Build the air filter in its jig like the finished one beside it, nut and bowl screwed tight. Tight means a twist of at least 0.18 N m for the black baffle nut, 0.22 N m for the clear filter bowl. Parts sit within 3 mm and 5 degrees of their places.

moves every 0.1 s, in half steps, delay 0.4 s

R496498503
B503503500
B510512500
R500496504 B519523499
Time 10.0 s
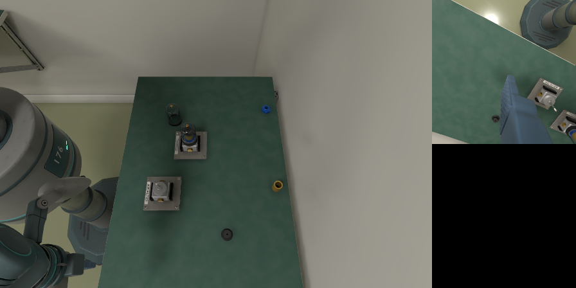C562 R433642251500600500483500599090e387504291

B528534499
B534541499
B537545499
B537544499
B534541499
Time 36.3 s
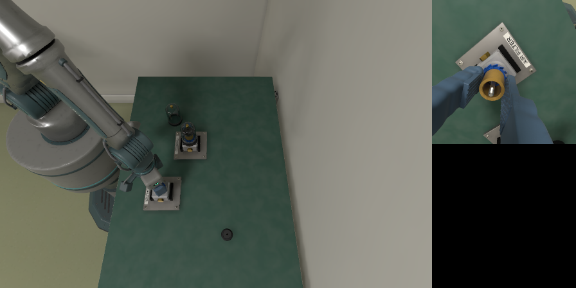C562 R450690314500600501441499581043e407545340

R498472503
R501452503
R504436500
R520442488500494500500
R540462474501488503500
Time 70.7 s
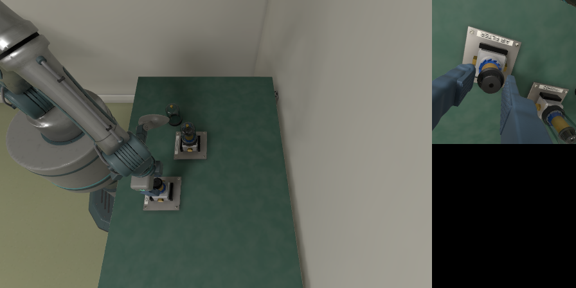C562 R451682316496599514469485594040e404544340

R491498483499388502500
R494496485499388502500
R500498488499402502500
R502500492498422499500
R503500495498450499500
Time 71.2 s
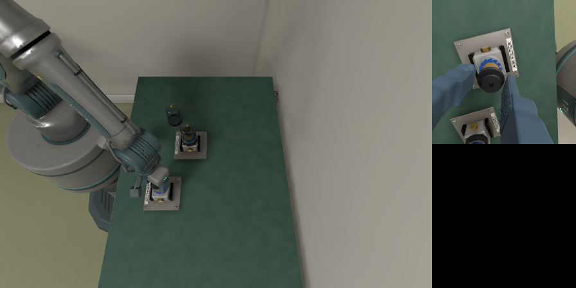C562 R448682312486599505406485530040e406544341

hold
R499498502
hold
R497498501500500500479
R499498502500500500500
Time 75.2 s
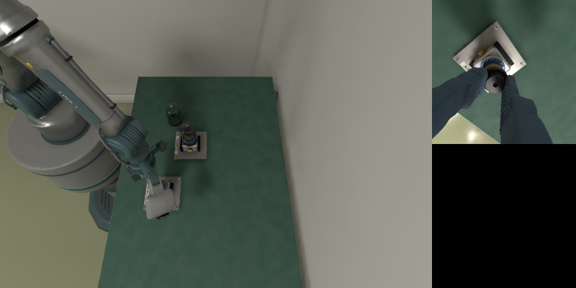C562 R455683308509599487558485420024e401542345

R500498500498504499540
R503498499500502500540
R500498500500500500538
R499496502
R497494501
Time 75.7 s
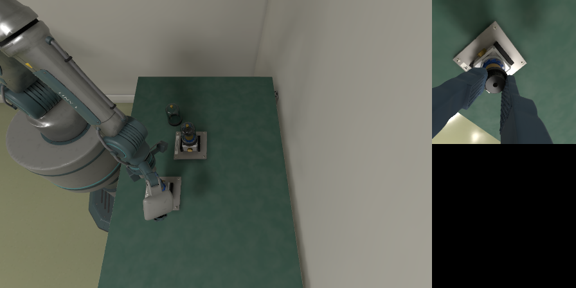C562 R455683308509599487556484418026e401542345

R497484501
R497472501
R497450501500498500500
R500436504500492500500
R506436526502480501500
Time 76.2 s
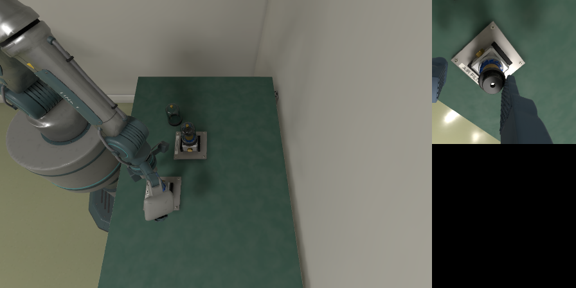C562 R455682307509599487555484418072e401541345

R515446552503464502500
R524462584503446504500
R527474607503432504500
R523490618504426505500
R518502620506426506500
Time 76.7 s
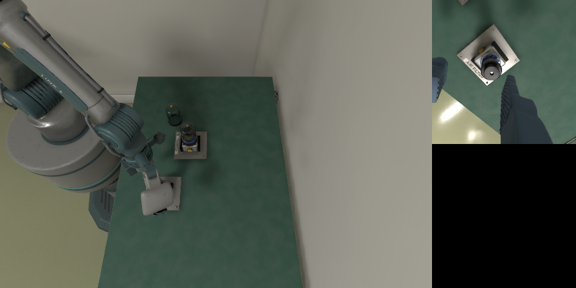C562 R456669311510599489564485424072e391537352

R518508620503426506500
R515506621503426506500
R510504625503426506500
R503506625503426506500
R497508624502426505500
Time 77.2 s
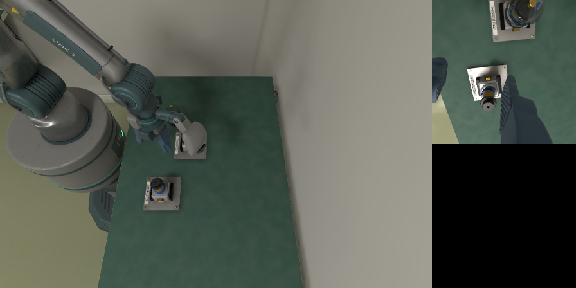C562 R463665339509600497597490477072e390536360

R492510621502428505500
R486512616502428505500
R483520608500430504500
R486538586501442503500
R492554564501460503500
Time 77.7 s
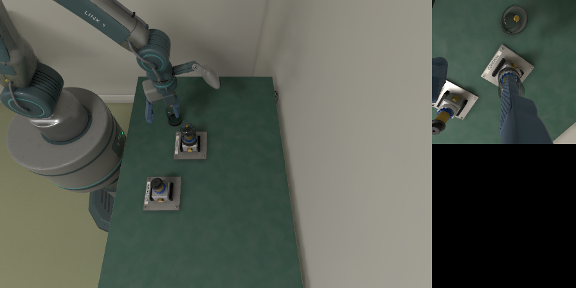C562 R465667375503600500587498550072e394537367

R495552534502480501500
R495538513
R494518499
hold
R498500499
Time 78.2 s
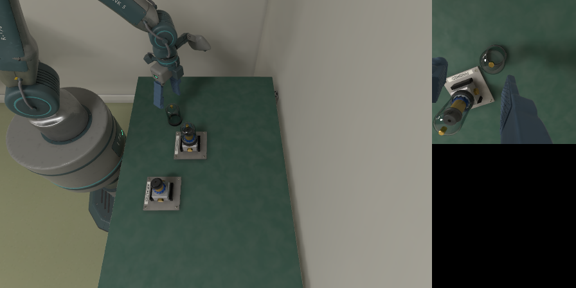C562 R463678396500600499556501583072e403541376

hold
hold
hold
R499498497
hold
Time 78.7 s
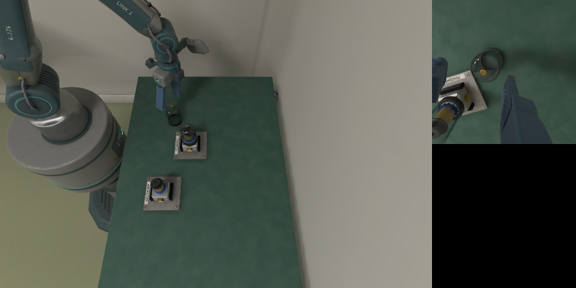C562 R462680396500600500556500583072e405542377

hold
hold
R495508497
R491522495
R490538497
R494550499
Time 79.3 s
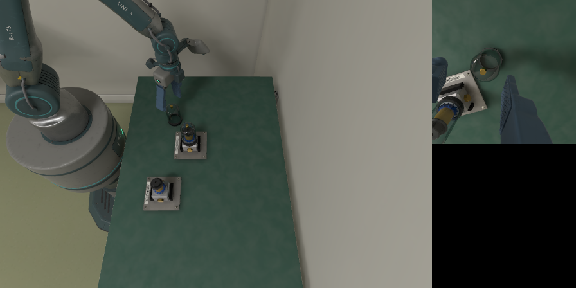C562 R462680396500600500557500582072e405542377

R496560500
R497564498
R499560497
R500550496
R499536497
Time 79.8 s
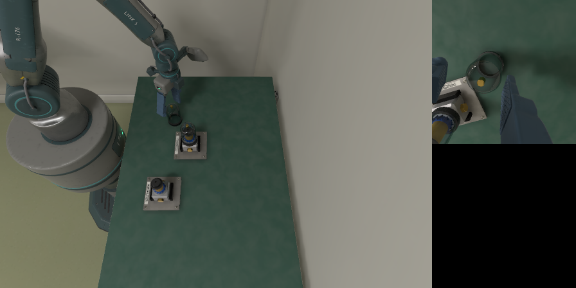C562 R461692395500600500557500582072e414546380

R498520499
R497508501
hold
R498498499
hold
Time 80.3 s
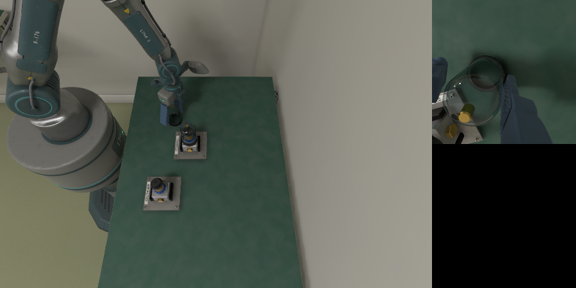C562 R461704395500600500557500582072e424553383

R498498499500500500481
R498498499
hold
hold
R498496499
R499484497500500500491
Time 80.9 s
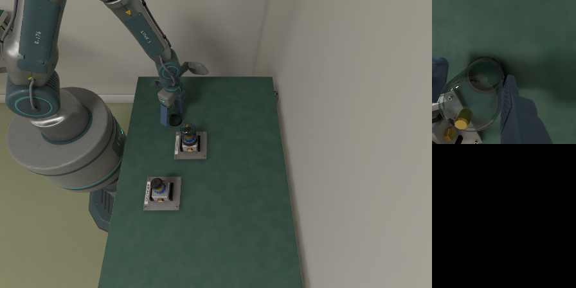C562 R461705395500600500557500582060e424553383

R498464495500498500500
R501434494500488500500
R502408492500476500500
R501388489500450500500
R500378484500426500500
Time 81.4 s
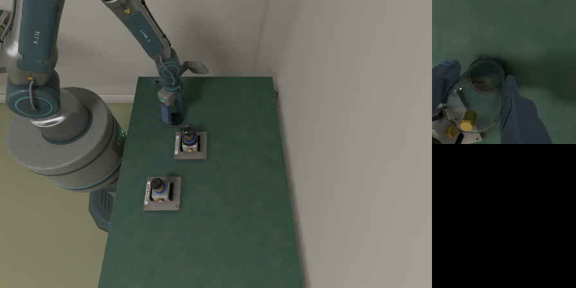C562 R461702394500600500556500583058e422551382

R503382470499414502500
R508392452499410502500
R515412428499408502500
R517434409499408502500
R518464391499408502500
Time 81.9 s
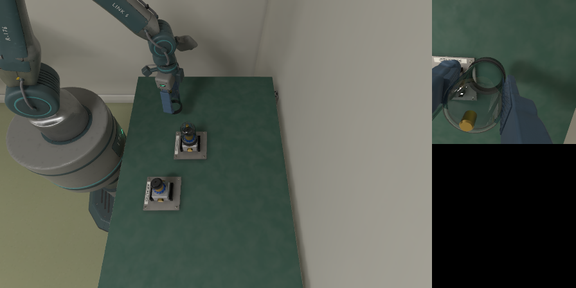C562 R462673390501600500508500600058e398539373

R513488379497408501500
R503502376496410500500
R491506376496410500500
R481508375496410500500
R473508375496408500500
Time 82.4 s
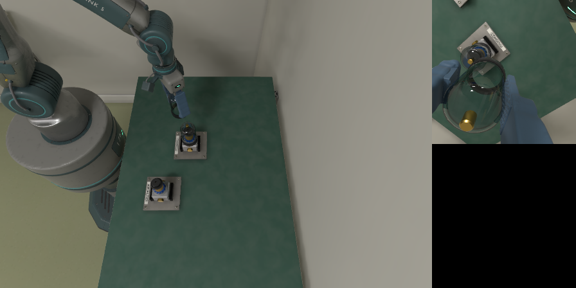C562 R466659366501600502429499571058e390536364

R464508379496408500500
R456508382496410500500
R448512384496414500500
R444518391497422501500
R450530413497444501500
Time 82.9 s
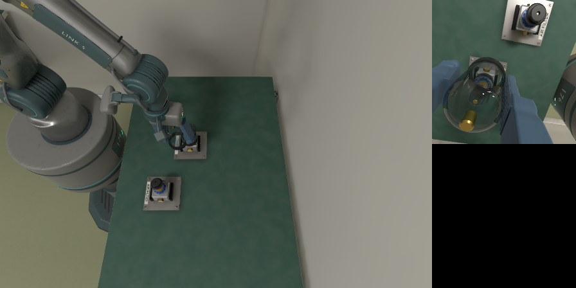C562 R461661333501600502400501493058e391537357

R463538438495470502500
R479536468495488502500
R491526491497496501500
R496514500
hold
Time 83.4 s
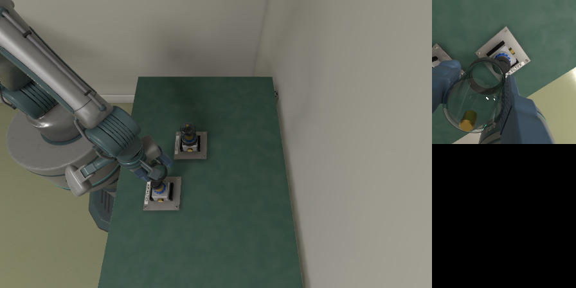C562 R449667308500600501421501439058e392538348

hold
hold
R498498503
hold
R496506503
R495518502498500499500
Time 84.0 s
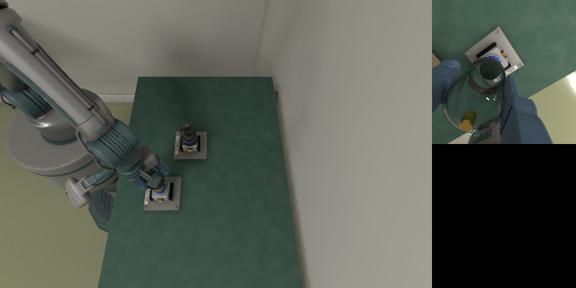C562 R448671306500600500422500437058e394539346

R496532500
R498544499
R498550499
R498550503
R498542503
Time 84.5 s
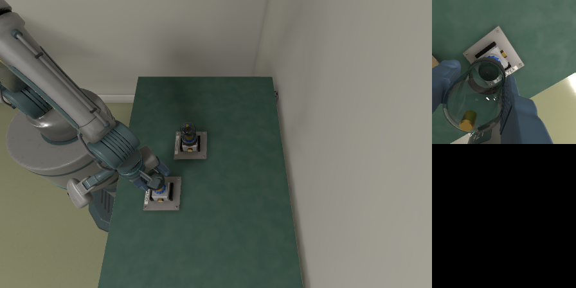C562 R448675306500600500422500437058e396540344

R499532502
R499522502
R499514502
R497508501
R497504501
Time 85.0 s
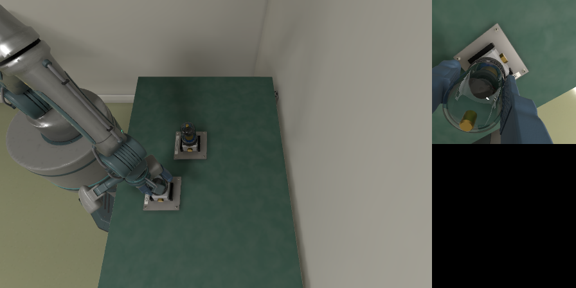C562 R448688306500600500422500437058e405545338

R497502501
R497500501500500500500
hold
hold
R494500506500530500500
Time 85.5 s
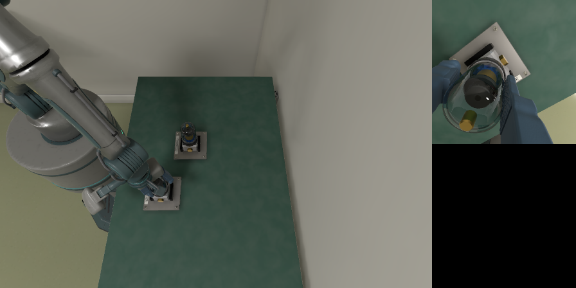C562 R448691306500600499422499437058e407546337

R489502512500562500500
R488502518500590500500
R489502524500608500500
R493502526500616500500
R499502527503618499500
R504500525503618499500
R510500524504618497500
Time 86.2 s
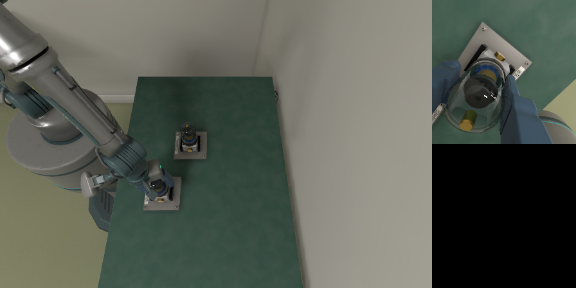C562 R446691310499600499400499493058e406545338

R514500519502618497500
R519498515502618497500
R523498508502618497500
R526500503500618496500
R524500498500618496500
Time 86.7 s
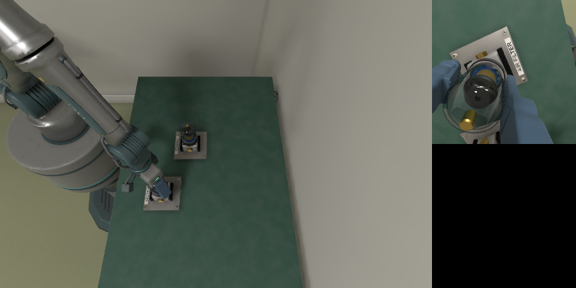C562 R448691316498600499439499579058e407545341

R523500492498618495500
R521498487498618495500
R518498480497618496500
R513498477497618496500
R508498473497618498500
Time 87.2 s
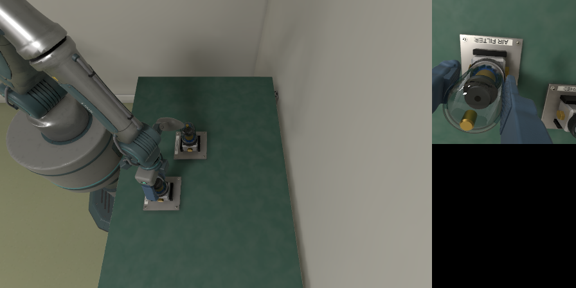C562 R455691318498600502542499591058e411546341

R502498471497618498500
R496498470496618500500
R489500471496616500500
R482500474497616501500
R477500476497618501500
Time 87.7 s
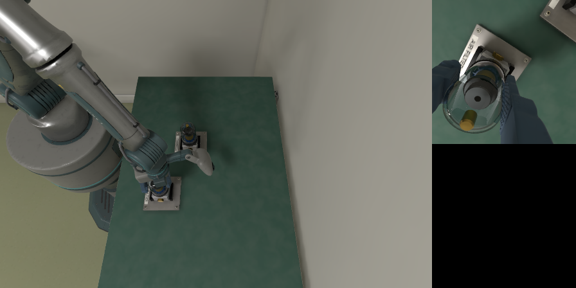C562 R460691312501600502600499493058e412548338

R472500480497618501500
R469500485499616502500
R468500491499612502500
R472500496499596502500
R478500499499574502500
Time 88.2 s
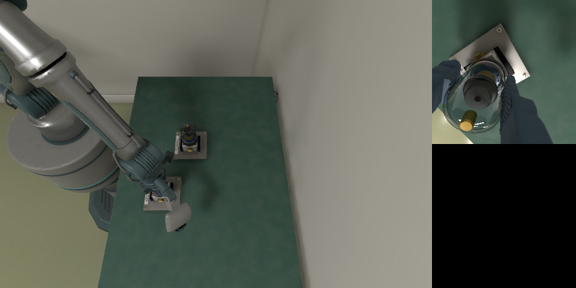C562 R457691306502600500549499413058e411548335

R485500498499542502500
hold
hold
hold
R495500497501500503514
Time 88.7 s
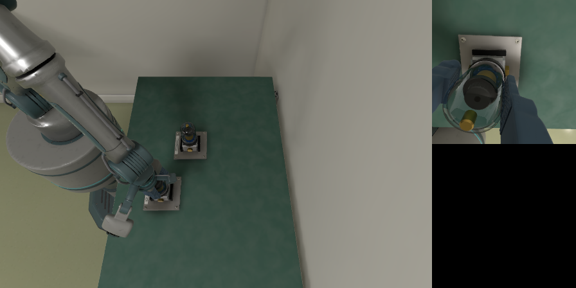C562 R451691304501600499466499406058e408547335

R493500496501500503513
R492498493499498502500
R493498492499492502500
R502498497500472500500
R512500500500448500500
R520500502500422500500
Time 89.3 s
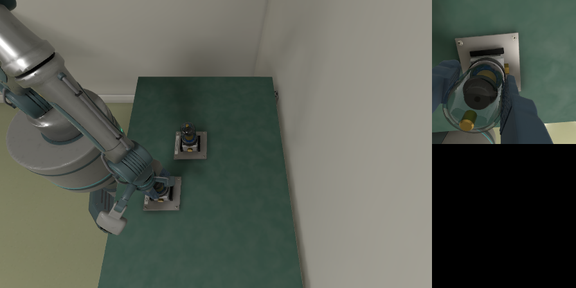C562 R451691304500600499463499407064e408547335

R524500506500402500500
R524498511500394500500
R523496515498392499500
R520496518499392497500
R515496522501392498500
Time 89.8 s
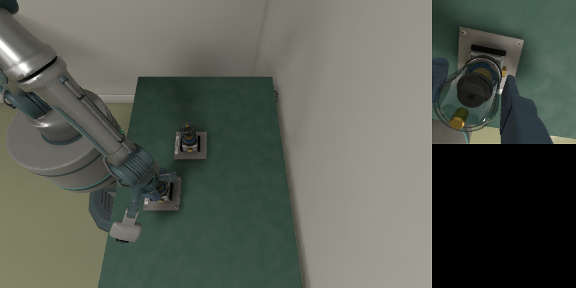C562 R454692303500600499509499400071e411548334

R511496525500392500500
R507496529500392500500
R500496532501392498500
R494496531501392498500
R488498530500392500500
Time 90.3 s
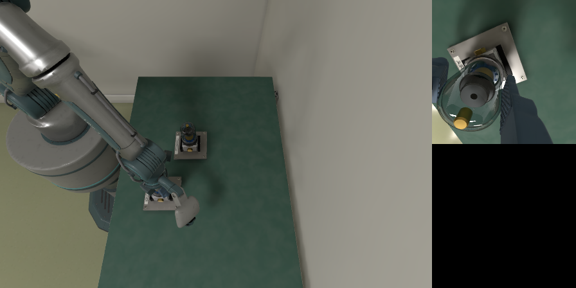C562 R460692308501600499589499455071e413549337

R484498528502392501500
R479498525502392501500
R475498520502392501500
R471496516502392501500
R469496510500392500500
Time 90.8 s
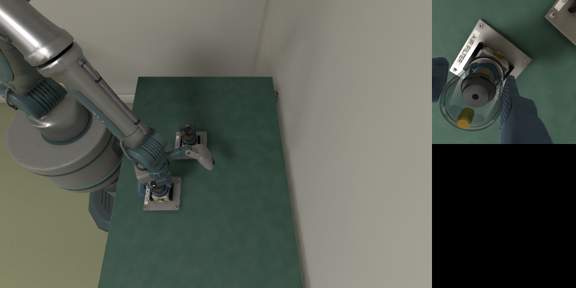C562 R459691316501600500585500553071e412547341

R468498505500392500500
R469498499500392500500
R471496491501392503500
R477496485499394502500
R482498483500410500500
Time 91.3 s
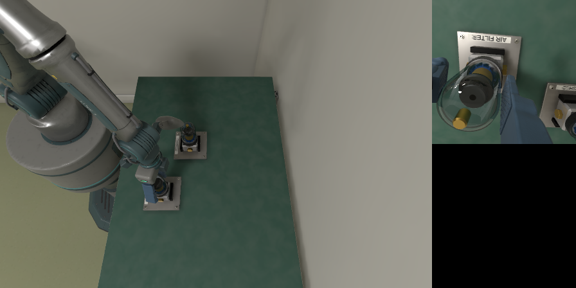C562 R452691319500600500500500600071e408545342

R488498484499430502500
R493498492499462502500
hold
R496498503500500500500
R497498501500500500500
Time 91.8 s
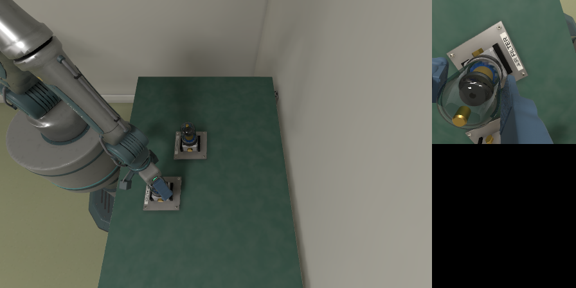C562 R446691316500600501420499560071e406544341

hold
R499498502500500500483
R500498500
R500498500500506500500
R503498504500528500500
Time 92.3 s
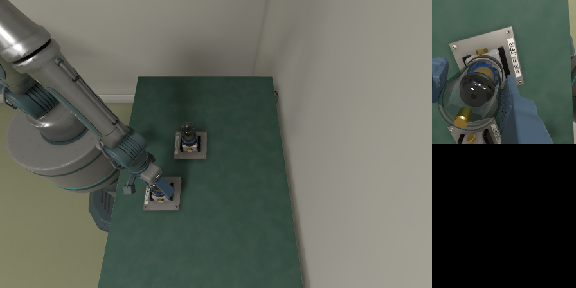C562 R446691315499600501414499551071e406544340

R502498513500554500493
R509498517500582500500
R514500517500600500500
R518500512500608500500
R521502507501610498500
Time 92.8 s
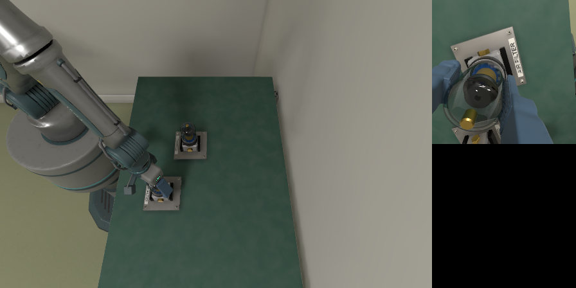C562 R447691315499600501422499562058e407545341

R521502503501610498500
R523502497499610497500
R521500491499610497500
R519500486499610497500
R515500481497610496500
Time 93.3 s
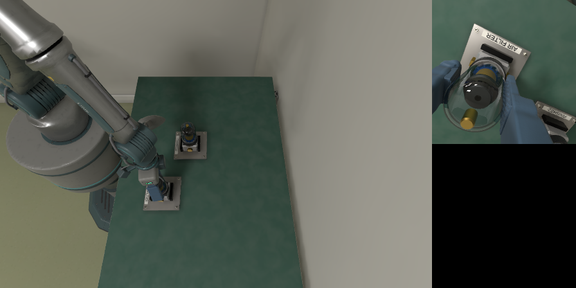C562 R453691318499600501514499599057e410546341

R511500476497610496500
R507502474497610498500
R501502473497608498500
R497502473498608499500
R492502473498610499500
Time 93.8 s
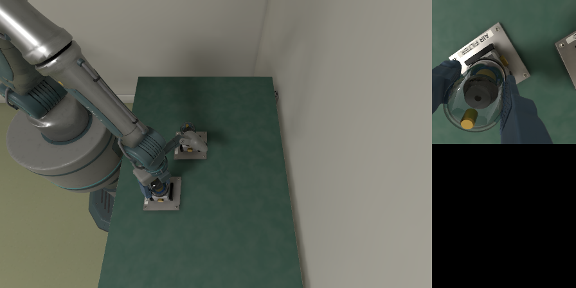C562 R459691314500600501592499540057e412548339

R488502473497610501500
R483500477497608501500
R478502478497608501500
R475502484497608501500
R472502489500608500500
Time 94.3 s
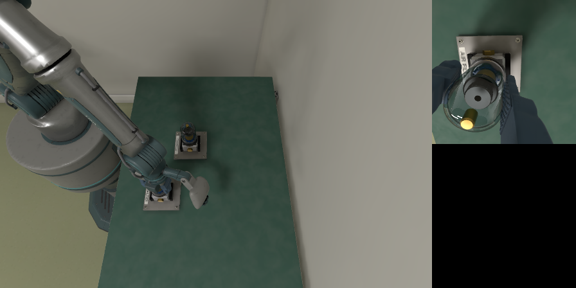C562 R459691308501600500582499443057e412548336

R471500495500606500500
R473500499500590500500
R478500502499570502500
R486500501499540502500
hold
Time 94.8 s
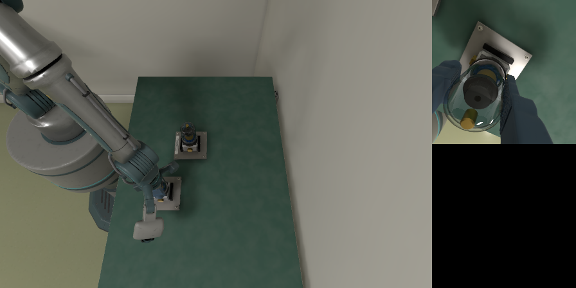C562 R454691304500600499505499400057e410548335

hold
hold
R494500499500500500515
R492500498500500500514
R494498494500496500500
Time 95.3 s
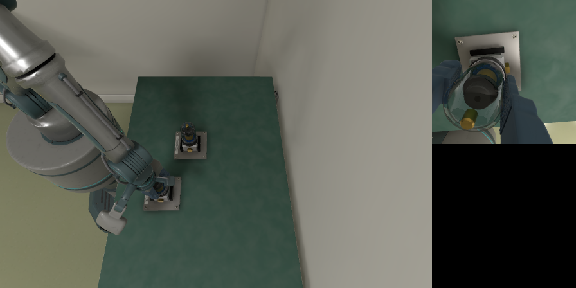C562 R451692305500600499463499407057e409547335

R493498492500490500500
R503498495498472499500
R511498497498450499500
R521498500500422500500
R527498501500402500500
R527498508500394500500
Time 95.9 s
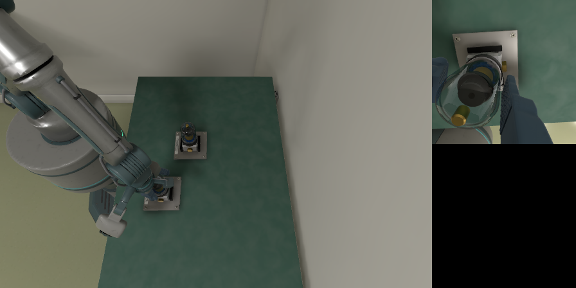C562 R450692303500600499472499404071e409547335

R526496515498392499500
R522496519499392497500
R515496522501392498500
R511498525500392500500
R508500527500392500500
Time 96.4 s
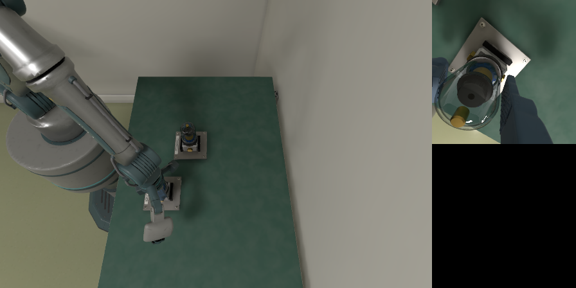C562 R458692305500600499565499424071e412549335

R501498531501392498500
R494498531503392499500
R488498530502392501500
R483498527500392500500
R477496524501392498500
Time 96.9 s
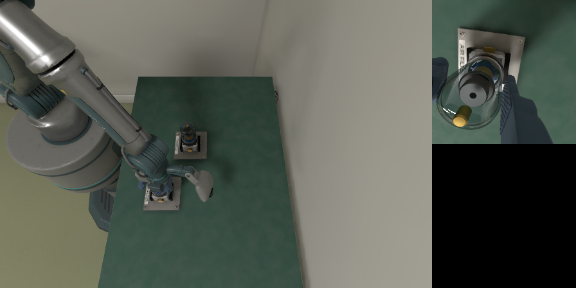C562 R461692311501600499600499505071e413548338

R472494521502392501500
R472496514502392501500
R472498509500392500500
R470500504500392500500
R470498500499392502500
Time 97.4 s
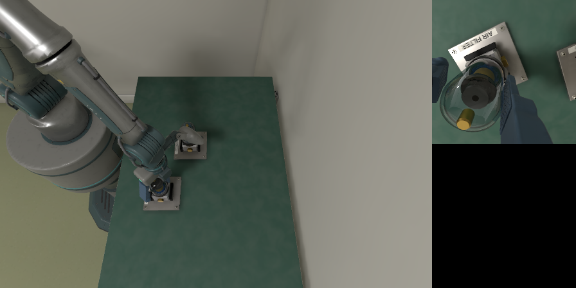C562 R456692318501600500549499587071e411546341

R469498494501392503500
R470496488501394503500
R478498486500410500500
R489498487500430500500
R495498493499462502500
